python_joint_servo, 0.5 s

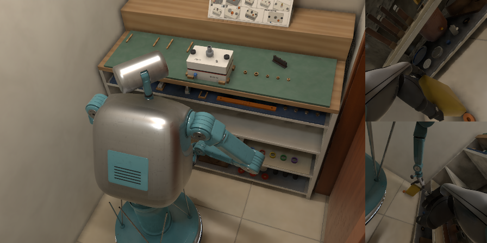R joints 34 48 -73 124 14 -37 7, 328 -69 414, 3 9 -100, 34 94 9, 26, tips 15 26 125, 21 67 125, 4 67 125. L joints 22 5 3 38 -9 7 3, 419 304 156, 4 14 -99, -100 5 -3, 96, tips 14 7 124, 21 -105 124, 4 -104 127. Torso joints 7. Base. Camera -687 -566 1984, 60 28 -74, 32 -94 -10
right.servo_j([0.602, 0.830, -1.276, 2.157, 0.251, -0.649, 0.121])
right.gripper.move(0.026)
right.move_thumb(0.015, 0.026, 0.125)
right.move_index(0.021, 0.067, 0.125)
right.move_middle(0.004, 0.067, 0.125)
left.servo_j([0.388, 0.087, 0.054, 0.664, -0.156, 0.120, 0.056])
left.gripper.move(0.096)
left.move_thumb(0.014, 0.007, 0.124)
left.move_index(0.021, -0.105, 0.124)
left.move_middle(0.004, -0.104, 0.127)
torso.move(0.007)
base.move(0.000, 0.000, 0.000)

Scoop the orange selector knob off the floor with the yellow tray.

right.move_thumb(0.016, 0.026, 0.124)
left.servo_j([0.348, 0.092, 0.046, 0.728, -0.151, 0.095, 0.065])
left.gripper.move(0.082)
left.move_thumb(0.016, -0.016, 0.127)
left.move_index(0.021, -0.093, 0.126)
left.move_middle(0.004, -0.088, 0.127)
